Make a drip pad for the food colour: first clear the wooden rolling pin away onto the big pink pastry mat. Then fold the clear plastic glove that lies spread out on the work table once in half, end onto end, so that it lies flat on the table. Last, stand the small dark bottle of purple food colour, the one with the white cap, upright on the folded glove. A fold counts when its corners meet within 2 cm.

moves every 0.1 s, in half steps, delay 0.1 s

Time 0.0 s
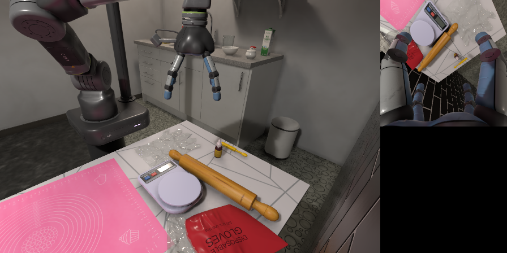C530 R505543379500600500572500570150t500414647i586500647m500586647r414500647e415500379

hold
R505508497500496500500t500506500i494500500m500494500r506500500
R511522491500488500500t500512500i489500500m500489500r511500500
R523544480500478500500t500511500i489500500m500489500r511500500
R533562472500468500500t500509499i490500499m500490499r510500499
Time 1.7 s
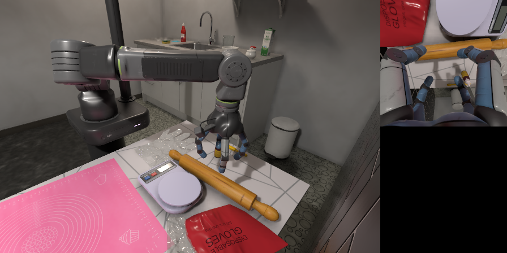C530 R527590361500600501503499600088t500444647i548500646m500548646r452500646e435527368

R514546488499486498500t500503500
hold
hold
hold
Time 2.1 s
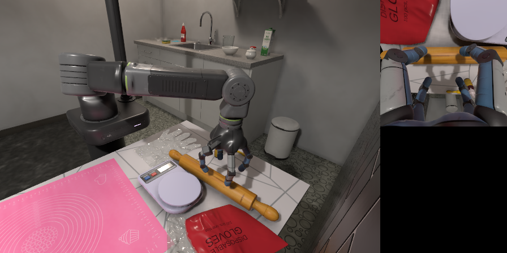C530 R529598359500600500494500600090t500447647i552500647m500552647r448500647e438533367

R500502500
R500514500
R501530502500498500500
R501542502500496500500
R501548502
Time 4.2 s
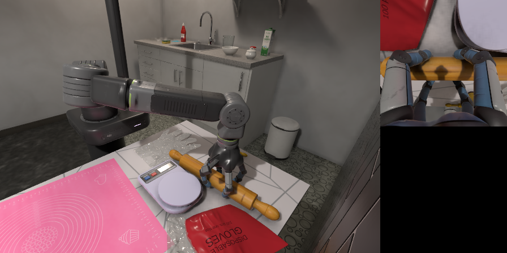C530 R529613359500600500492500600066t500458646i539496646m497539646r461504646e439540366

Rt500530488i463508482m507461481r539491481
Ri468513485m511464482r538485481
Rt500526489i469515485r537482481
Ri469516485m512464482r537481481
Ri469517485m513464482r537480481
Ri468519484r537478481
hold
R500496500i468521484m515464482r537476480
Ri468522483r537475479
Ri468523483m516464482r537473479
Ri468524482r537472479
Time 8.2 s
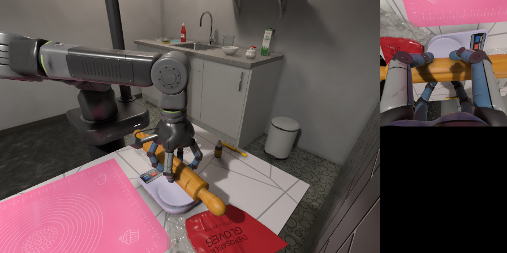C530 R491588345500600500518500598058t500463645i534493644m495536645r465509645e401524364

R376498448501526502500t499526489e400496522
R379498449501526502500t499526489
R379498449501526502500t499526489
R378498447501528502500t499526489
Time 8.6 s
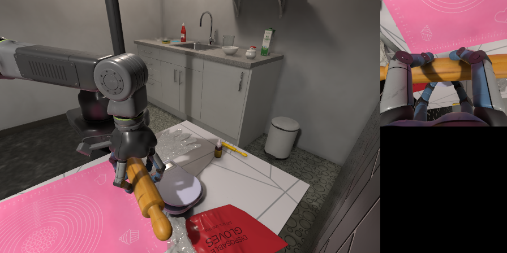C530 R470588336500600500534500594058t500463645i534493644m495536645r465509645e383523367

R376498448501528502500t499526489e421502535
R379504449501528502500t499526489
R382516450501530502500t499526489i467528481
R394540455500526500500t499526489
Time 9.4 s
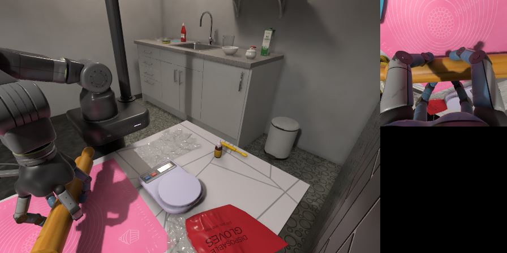C530 R431601320500600500559500581058t500462645i534492644m495536645r465509645e360529376

R492550498t498526489r536471479
R497536499t498526489
R500530500t498526489
R500524500t498526489
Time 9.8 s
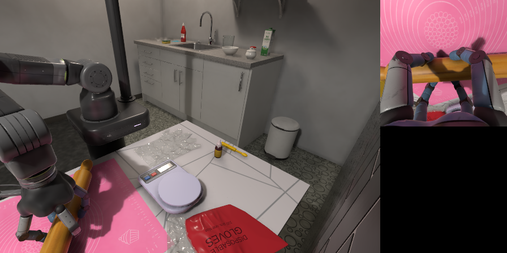C530 R430609319500600500559500581058t500462645i534492644m495536645r465509644e360532376

Rt498526489
Rt498526489
Rt498526489
Rt498526489
Rt498526489
Rt498526489
Rt498526489
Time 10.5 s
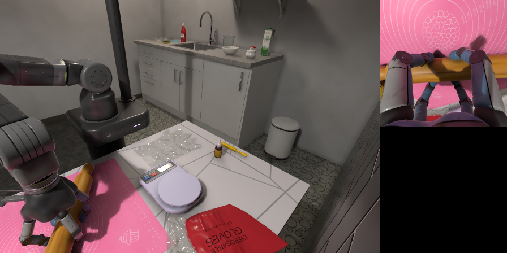C530 R430613319500600500559500581058t500462645i534492644m495536645r465509645e360533375

R500500500t498526489
Rt498526489
Rt498526489
Rt498527489
Rt498527489
Rt498526489
R500500500499500498500t499520492i469518484m519468484r534481483
Rt499507498i490504497m505488496r512495496
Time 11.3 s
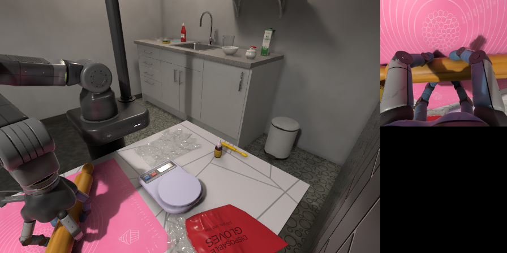C530 R430613319500600500559500581058t500462645i534492644m495536645r465509645e360533375

Rt500499500i500500501m500501500r499500500
Rt500499500i501501500
Rt500499500i502502500m501502500r498499500
Rt500498500i502502500m501502500r498498500
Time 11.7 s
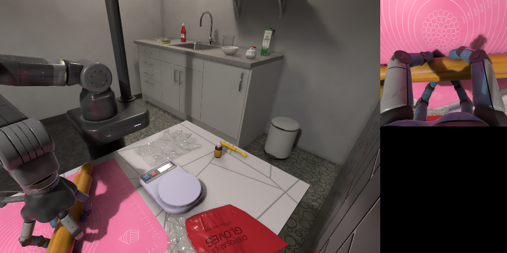C530 R430613319500600500559500581063t500460645i536491645m495539645r462511645e359533375

Rt500495500i508503500m502507500r493497500
Rt500490501i513504501m504511501r489496501
Rt500492501i515505501m504509501r487495501
Rt500496501i508506501r493493501
R500498500t500499501m502503501r497494501
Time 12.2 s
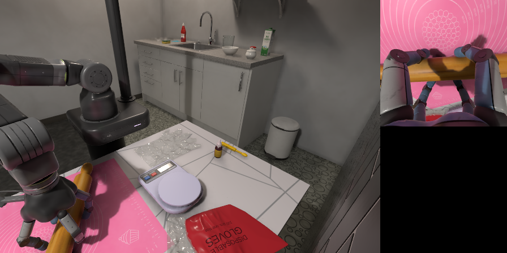C530 R430613319500600500559500581080t500451646i547495646m498547646r453507646e359533375

R500482500t500497500i503503500m501504500r497496500e498498501
R501460502m501504500r497498500e498490505
R504428507t500497500i503501501e499474510
R508404518e500458516
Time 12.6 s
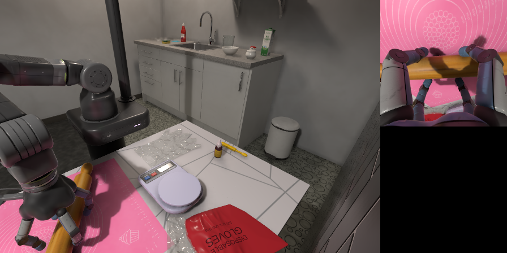C530 R430609319500600500559500581088t500448647i552499646m500552646r448500646e359531376

R518400540e498450522
R525410560e498452524
R527434560e497462520
R520456548e499474514
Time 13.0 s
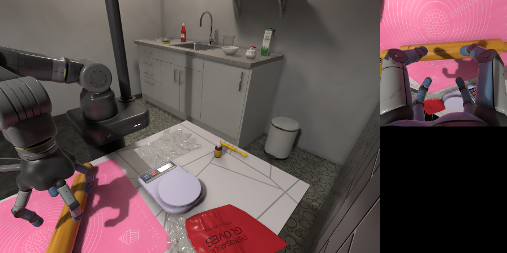C530 R433594325500600500559500581090t500447647i554500647m500553646r447500646e359525379

R511478528e501488506
R505490513
hold
hold
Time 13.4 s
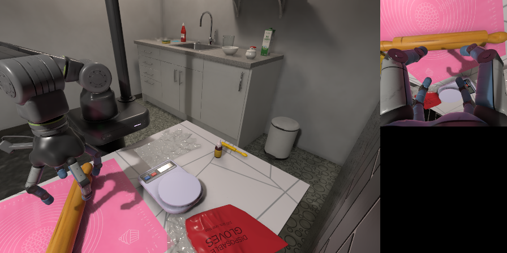C530 R435588331500600500559500581090t500447647i553500647m500553646r447500646e358521381

hold
R506500510500486500500t500494500i505500500m500506501r494500501
R513500523500470500500t500489500i511500500m500511501r489500501
R524498542500446500500t500485500i515500500m500515500r485500500
R533498557500426500500e499514494
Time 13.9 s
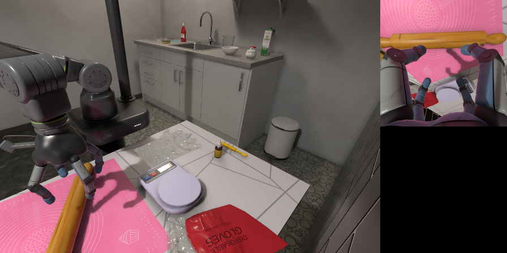C530 R436588333500600500553500585100t500442647i557500647m500557647r442500647e358522381

R540498571500408500500e500520488
R544498578500398500500e503524485
R546498582500394500500r499500500e509522483
R545498583500394500500m500501500e511522480
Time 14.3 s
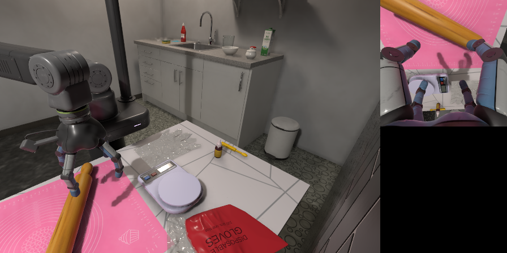C530 R443588344500600500505500600121t500431647i569500647m500568647r432500646e358524380

R545500583500394500500e517522477
R545502583500396500500e522524474
R546504582500394500500e529524470
R546506582501394502500e534524467
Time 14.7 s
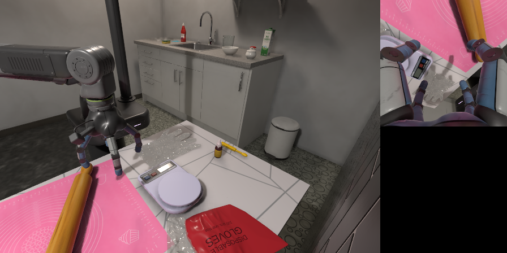C530 R451587359500600499443501582122t500431647i569500647m500569647r431500646e361528376

R546508582503394501500e540526466
R544510581503396501500e545526465
R544512581502396499500e549526465
R545516580500394500500e556526466
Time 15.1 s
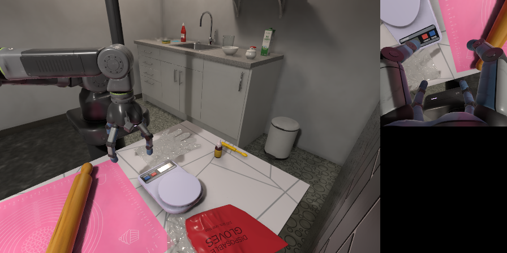C530 R459589373500600500405500532122t500431647i569500647m500569647r431500646e368532370

R545518580500394500500e563526464
R544520578500394500500e569526468
R543522579500394500500e573526470
R544524578502394499500e578524472
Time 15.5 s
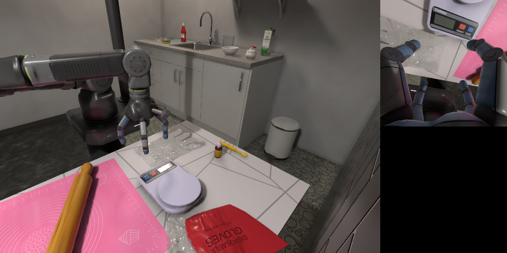C530 R467591388500600500405500468122t500431647i569500647m500569647r431500646e379537364

R544524581502394499500e585524475
R544524578502396499500e589522479
R541522576500400500500e590522484
R537522569500410500500e584518489
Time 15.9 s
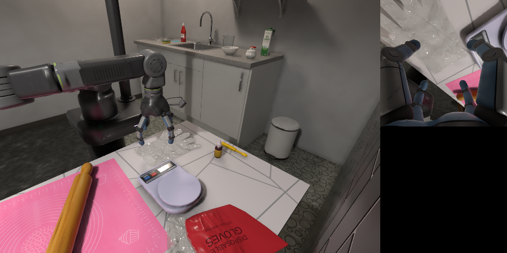C530 R474596402500600500444500417122t500431647i569500647m500569647r431500646e393541360

R531516554500428500500e566514495
R522512538502450499500e546510497
R512506521502472499500e525506500
Re509504500
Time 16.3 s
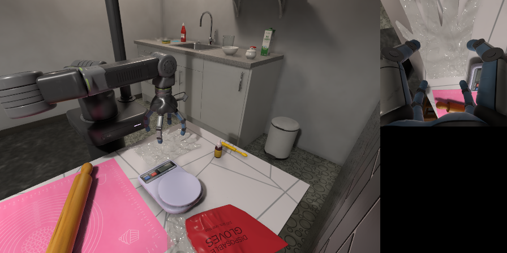C530 R480599412500600500488500401122t500431647i569500647m500569647r431500646e406543358

hold
hold
R502514499500500500500
R503530498
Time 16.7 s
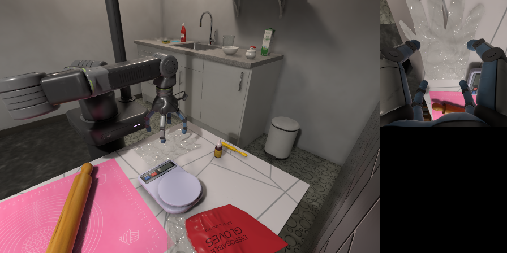C530 R481600413500600500494500400122t500431647i569500647m500569647r431500646e407544358

R505550497500496500500
R505558497e503524498
R503556498500496500500e503526498
R502548499
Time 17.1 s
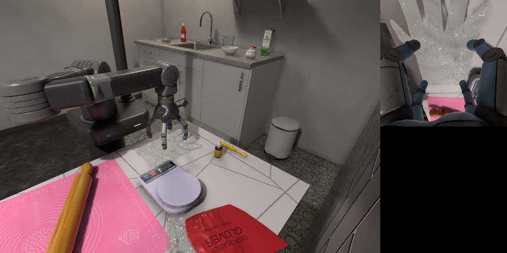C530 R481608413500600500495500400122t500431647i569500647m500569647r431500646e408546358

R503538501
R502532499
R500528500
R500524500
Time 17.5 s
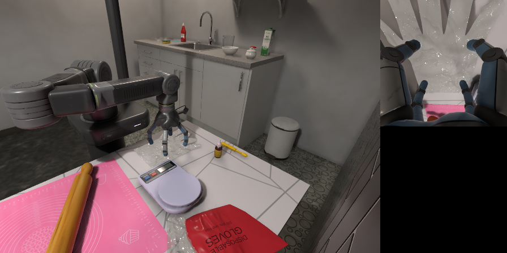C530 R482614412500600500496500400122t500431647i569500647m500569647r431500646e408549358

R500516500
hold
hold
hold
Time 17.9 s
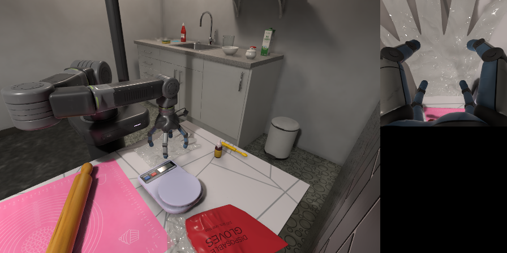C530 R482617412500600500496500400122t500431647i569500647m500569647r431500646e408550358

hold
R504504507
R508504514500502500500i500501499
R515504522500504500500e531506501
R518504527500508500500e538508502
R520504528500512500500i501500500r501499501
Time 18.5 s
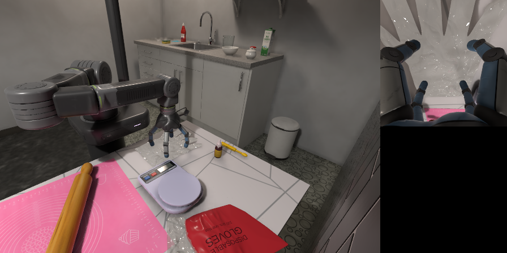C530 R483617414500600500495500400122t500431647i569501646m500570647r430501646e411550358

R520504528500514500500
R518504524500516500500
R516504523502518499500r502499501
R514504520502520499500m500499500
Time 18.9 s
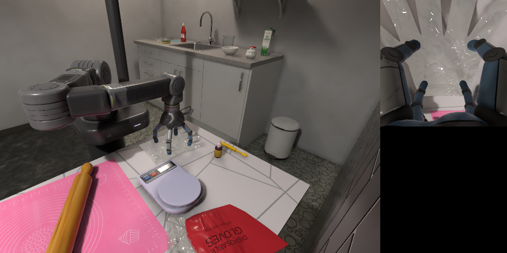C530 R487617419500600500486500401122t500431647i569501646m500570647r430501647e419550359

R513504518500524500500i500499500r503498500
R512504514500526500500i500499501
R510504513500528500500r503498500e515506503
R508504509502530499500i500499501
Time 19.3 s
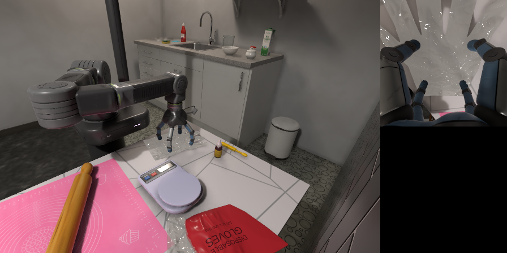C530 R489617422500600500475500403122t500431647i569500646m500569646r431500647e422549359

R507504508500532500500
R506504506500532500500
R506504506500532500500
R505504504500534500500i499501500r501499501
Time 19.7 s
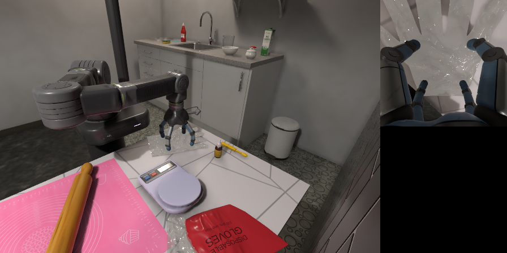C530 R490617423500600500458500409122t500431647i570499647m500569646r432500646e424550360

R505504504500534500500e507504501
R503504505500534500500r500500501e507506501
R503504505500534500500e505506502
R503504505500536500500i499502500e505502502
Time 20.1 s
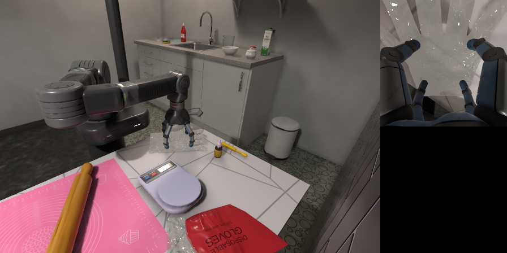C530 R491617424500600500441500419122t500431647i569499647m500569646r431500647e426550360

R505504504500536500500r502499500
R505504504500536500500
R504504502500536500500
R502504503500536500500i499501501
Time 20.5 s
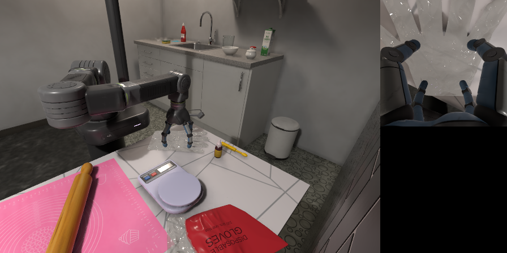C530 R491617425500600500425500433122t500431647i569500646m500569646r431500647e427550360

R502504503500534500500e503504501
R502504503500534500500i498501501e505506502
R504504502500536500500
R504504502500536500500
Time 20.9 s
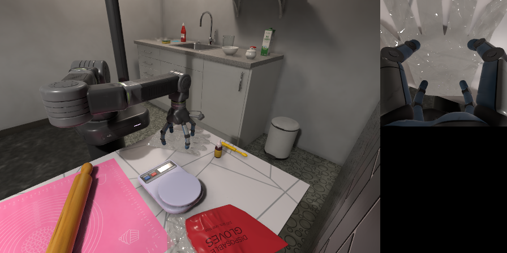C530 R492617426500600500413500450122t500431647i570500647m500569646r431500647e428549361

R504504502500536500500r501498500
R503504505500534500500
R503504505500536500500
R505504504500536500500i497501500e505506502
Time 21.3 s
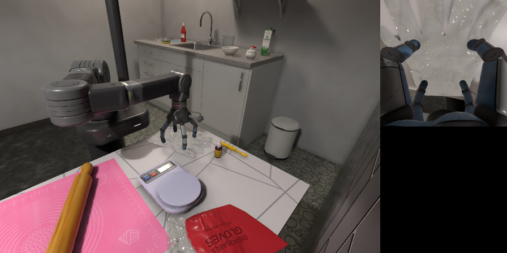C530 R493617426500600500404500472122t500431647i569500647m500569646r431499646e429548361

R504504502500536500500
R504504502500534500500r501500501
R504504502500534500500
R504504502500536500500i499501500
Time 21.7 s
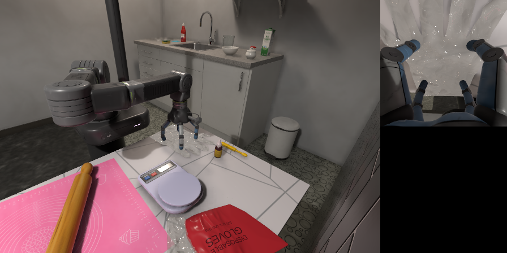C530 R493617427500600500401500490122t500431647i568500647m500569646r431499646e430549361

R504504502500536500500i500501500r501499501
R504504502500536500500e504504500
R505504502500536500500e504506500
R505504502500536500500e505506502
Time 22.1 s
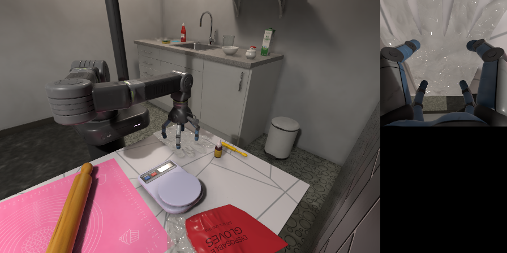C530 R494617427500600500401500513122t500431647i568500646m500569646r430500647e431549362

R504504500500536500500e505500502
R503504501500536500500i500501500r502499500e504500502
R503504501500536500500e505500502
R505504502500536500500e505500502
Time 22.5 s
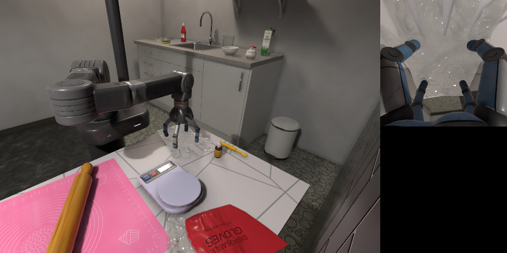C530 R495617428500600500405500531122t500431647i568500646m500569646r431500647e431549362

R504504500500536500500i500500501e505500502
R504504500500536500500e505500502
R504504500500536500500e505500502
R505504502500536500500e505500502
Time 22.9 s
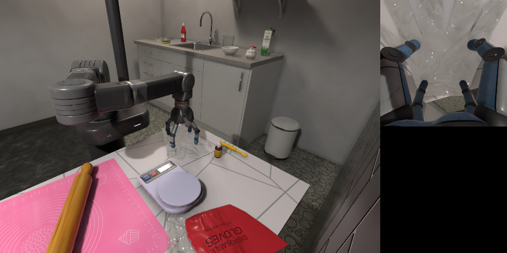C530 R495617428500600500414500551122t500431647i570500647m500569646r432500647e432548362

R505504502500536500500r500499500e505500502
R504504500500536500500i498501500e504500502
R504504500500536500500i497501500e503500501
R506504499500534500500e503500501
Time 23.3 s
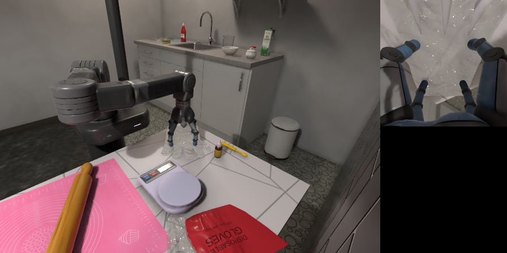C530 R496617428500600500426500567122t500431647i570500647m500569646r432500647e433548362

R507504501500534500500r500499500e505500502
R507504501500534500500e505500502
R507504501500534500500e506500503
R508504502500534500500e506500503
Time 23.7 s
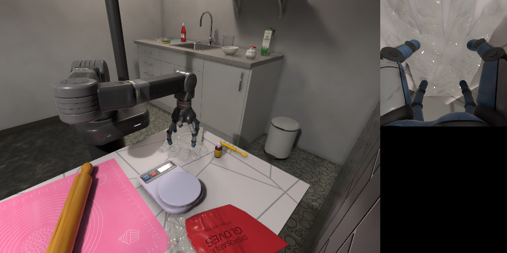C530 R497617428500600500441500581122t500431647i569500646m500569646r431500647e434548363

R508504502500532500500e508500502
R508504502500532500500e508500502
R508504502500530500500i498501501e509500504
R511504503500530500500e511502503
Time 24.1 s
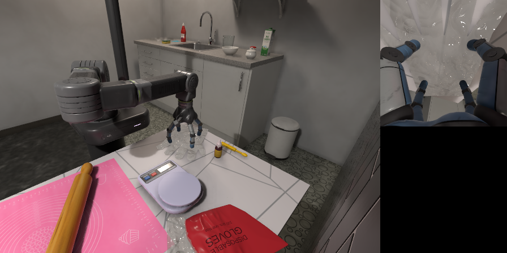C530 R499617428500600500458500591122t500431647i569500646m500569646r431500646e435548363

R514504504500528500500
R516504507500526500500
R516504507500526500500
R517504509500524500500
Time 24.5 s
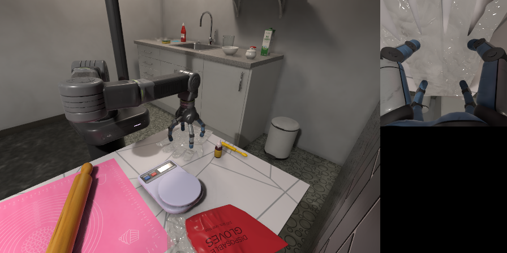C530 R501617429500600500474500596122t500431647i570500647m500569646r431500646e437548364

R518504508500524500500
R520504511500522500500r499500500
R522504510500520500500
R523504512500520500500i497501500
